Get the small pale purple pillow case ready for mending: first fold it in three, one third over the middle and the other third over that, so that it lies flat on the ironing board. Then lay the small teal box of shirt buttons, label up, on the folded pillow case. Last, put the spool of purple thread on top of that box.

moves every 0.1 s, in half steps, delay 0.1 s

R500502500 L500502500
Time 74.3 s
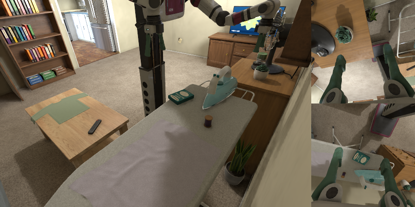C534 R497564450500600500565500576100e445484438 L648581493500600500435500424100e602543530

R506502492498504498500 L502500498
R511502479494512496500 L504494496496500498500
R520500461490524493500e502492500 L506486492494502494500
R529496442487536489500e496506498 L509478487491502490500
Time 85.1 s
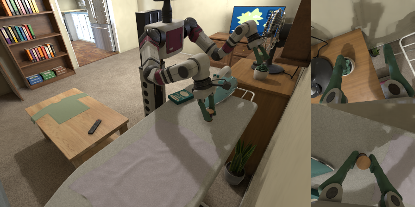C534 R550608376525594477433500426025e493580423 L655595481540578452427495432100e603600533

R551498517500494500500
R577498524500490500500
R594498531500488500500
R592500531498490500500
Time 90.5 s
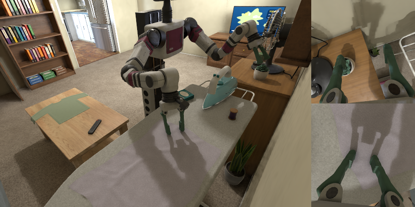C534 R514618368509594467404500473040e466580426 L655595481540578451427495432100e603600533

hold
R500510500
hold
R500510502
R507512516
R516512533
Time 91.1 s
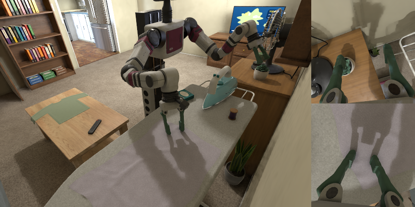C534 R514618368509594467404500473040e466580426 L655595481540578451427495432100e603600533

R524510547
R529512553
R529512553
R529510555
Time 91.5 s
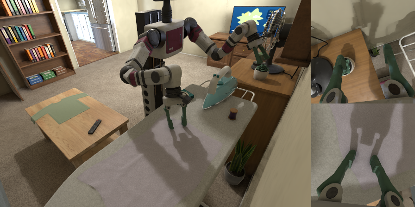C534 R519618378509594466404500473040e465582427 L655595481540578451427495432100e604600533

R529512555
R527512553
R524512547
R520510537
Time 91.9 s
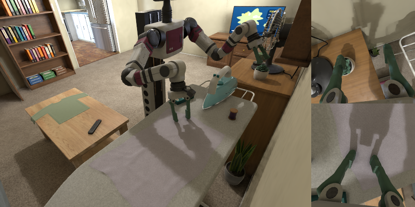C534 R524618389509594466404500473040e467586428 L655595481540578452427495432100e604600533

R513492523
R506470508502498500490
R517460489498486498486
R537464476494470494500
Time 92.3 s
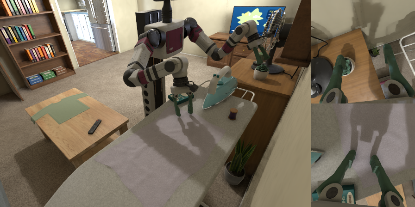C534 R527614392510594467404500471040e469584427 L655595481540578452427495432100e604600533

R558474463489452489500
R574482452487438485500
R579488448485434485500
R579488448485432483500
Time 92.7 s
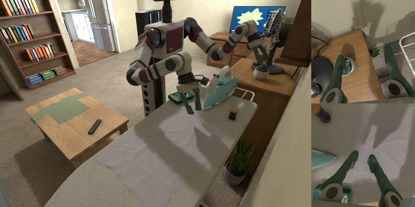C534 R539608385528590467419504441026e474583425 L655595481540578452427495432100e603600533

R577486448485432483500
R575488450483436485500
R566496458485446487500
R552504467489460489500
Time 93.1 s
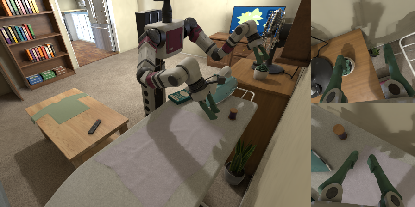C534 R556605374552583480459504409026e487582423 L655595481540578452427495432100e603600533

R535516478492478492500
R519526487
R508520494
R502508498
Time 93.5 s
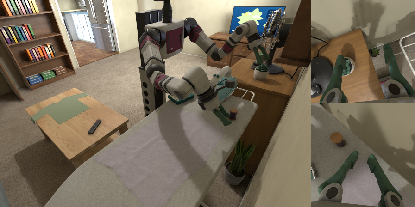C534 R565608369560579487478500402026e497579423 L655595481540578452427495432100e603600533

R498504500500500500500
hold
hold
R496516496
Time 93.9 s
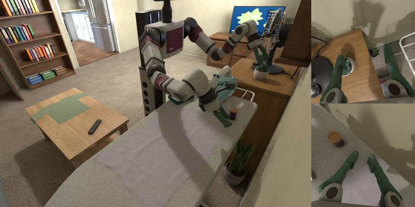C534 R565609368560579487478500402026e497579423 L655595481540578452427495432100e604600533

R490530493
R492534494
R496532498
R498530500
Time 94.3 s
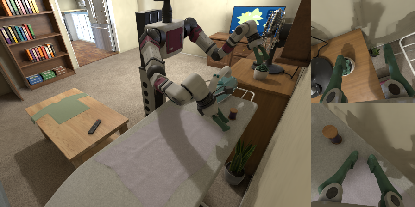C534 R563614367560579487478500402026e497581423 L655595481540578452427495432100e604600533

R498526500500500500488
R498514496
R498512492
hold
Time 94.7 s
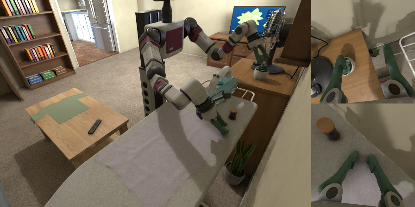C534 R563618367561578487478500402026e497582424 L655595481540578451427495432100e604600533

hold
R500510498502500502493
R500510502502500502493
R500510504502500502494
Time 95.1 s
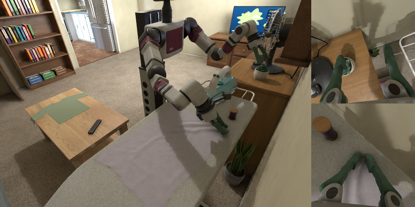C534 R563618366560579486478500402012e498581423 L655595481540578452427495432100e603600533

R500508502
R500508500502500500495
hold
hold
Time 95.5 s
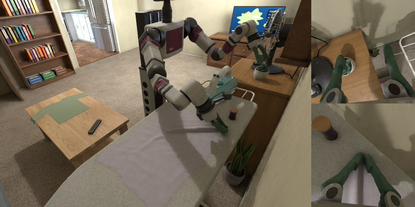C534 R563618366560579486478500402002e498581423 L655595481540578451427495432100e604600533

hold
hold
R498504500
R494492496
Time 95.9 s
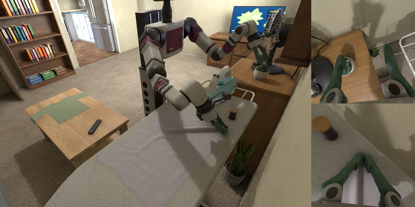C534 R563618366560579486478500402002e498581423 L655595481540578452427495432100e604600533

R489476491
R487464487
R485462489
R490476495
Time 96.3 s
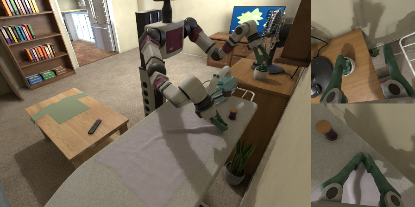C534 R560612364560579487478501402002e498578422 L655595481540578452427495432100e604600533

R498494498
hold
hold
hold
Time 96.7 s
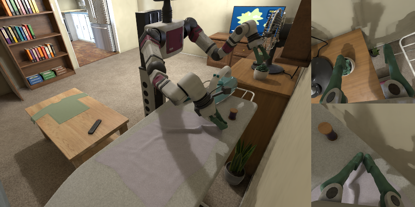C534 R560610363560579487478501402002e498576422 L655595481540578452427495432100e603600533

hold
R485484489498510496500
R470466472494520494500
R458450460492528492500
R449442453491534488500
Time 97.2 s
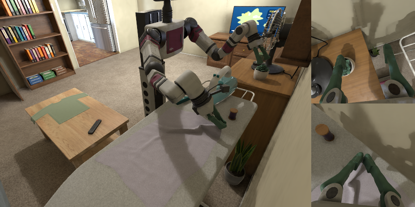C534 R557606360560577481471499404002e494576421 L655595481539578452427495432100e604600533

R447442451491536488500
R447448451491536488500
R449468451489538489500
R449492451489538489500
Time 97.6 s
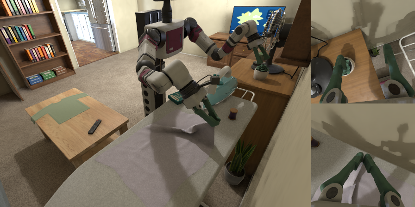C534 R544592348558569457443497418002e483573421 L655595481539578451426495432100e604600533

R449522451489536489500
R449544453489536489500
R449560453489538491500
R452566454491536490500
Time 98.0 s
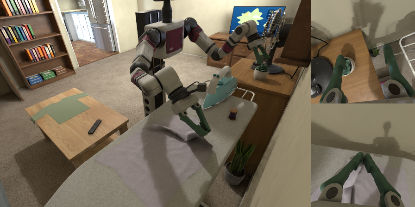C534 R532598337548560437422497438002e477578423 L655595481540578452427495432100e604600533

R456562458491532490500
R460552464492528492500
R469544474494518496500
R475534479498508500518
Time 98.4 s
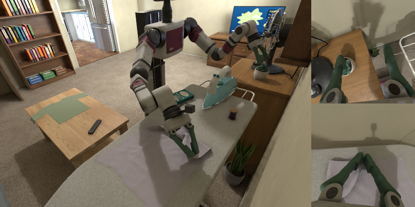C534 R523610328537554424410500457002e478583424 L655595481540578452427495432100e604600533

R481528481500502500500
R483522485
R489514491
hold
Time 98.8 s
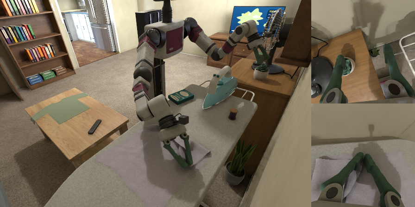C534 R519615324536553423409500458004e482582423 L655595481540578452427495432100e604600533

hold
hold
hold
hold
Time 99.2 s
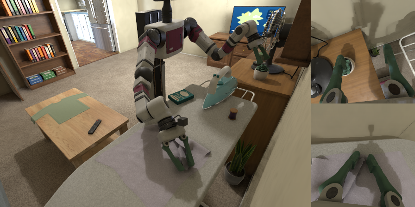C534 R519615324535553423409500458020e483582423 L655595481540578452427495432100e604600533

R497482512
R491462526500500500506
R488458541502496502500
R493462554508490508500
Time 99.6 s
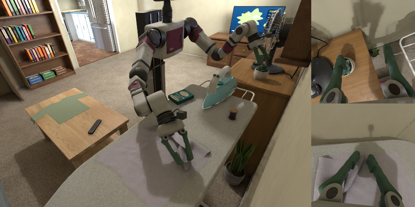C534 R517609329536554424410500457020e472582425 L655595481539578452427495432100e604600533

R506476580519474519500
R518492605532460528500
R522500617538452532500
R522502621538450534500
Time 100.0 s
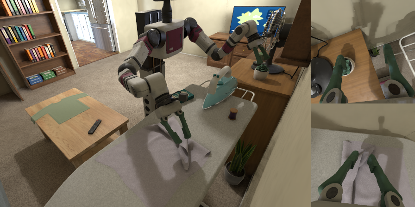C534 R519605347540571441421494439026e463578427 L655595481540578452427495432100e604600533

R522502621538452534500
R520502615536454532500
R515508595529462524500
R512516573521474517500
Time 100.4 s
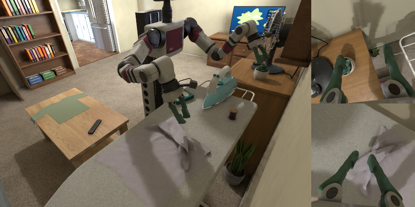C534 R524605372535590475448496415026e464574425 L655595481540578452427495432100e604600533

R507522550513486509500
R503526528506494504500
R501518514
hold
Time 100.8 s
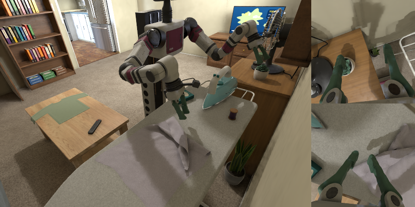C534 R525610381531594485456500410026e465577426 L655595481540578452427495432100e604600533

hold
hold
R484504501500520500500
R468508502500540500500
R458508504500548500500
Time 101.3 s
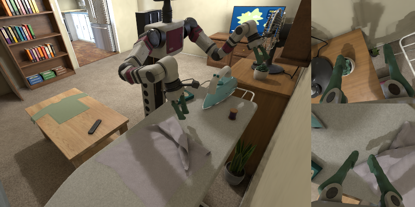C534 R523610382529594482446500416026e460576427 L655595481539578452427495432100e604600533

R454508506500552500500
R454510506500554500500
R458512504500550500500
R470516504502536500500
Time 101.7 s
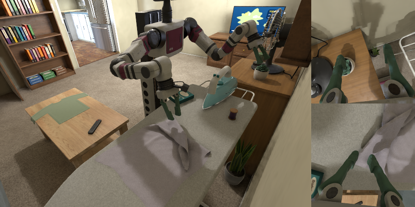C534 R514612383521594472421500439026e453572430 L655595481540578451426495432100e604600533

R484520503502520500500
R492524500
R498526500500502500488
R506518504500500500500
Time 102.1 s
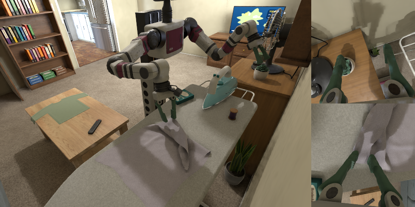C534 R509616383516594470411500455026e451571431 L655595481540578452427495432100e604600533

R510506505500498500474
hold
hold
hold
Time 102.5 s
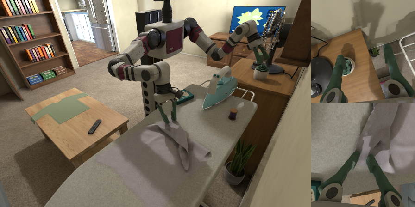C534 R510618384516594470411500454011e451573431 L655595481540578452427495432100e604600533

R500502500
hold
R500500500
R500490500
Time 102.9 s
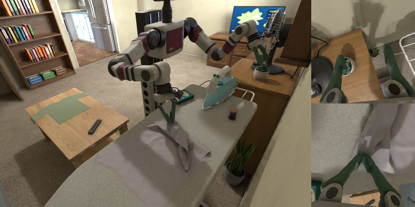C534 R510618384516594470411500454000e451574431 L655595481540578452427495432100e603600533

R498478498
R498470498
R498470496
R498484498
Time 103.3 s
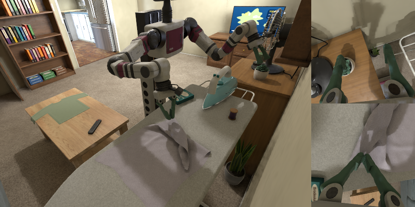C534 R510612383516594470411500454000e451569430 L655595481540578452427495432100e603600533

hold
R500502500
hold
R500502500500500500522
hold
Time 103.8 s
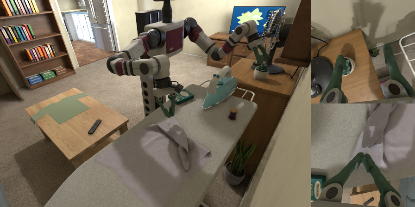C534 R510611383516594470411500454000e451569430 L655595481540578452427495432100e603600533

hold
hold
hold
hold
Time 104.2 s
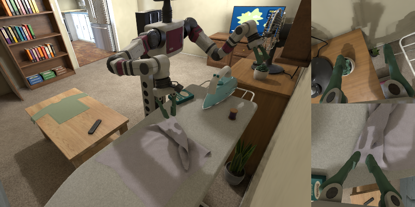C534 R510611383516594470411500454022e451569430 L655595481540578452427495432100e604600533

R500504502
R502514504
R506526506
R506530506
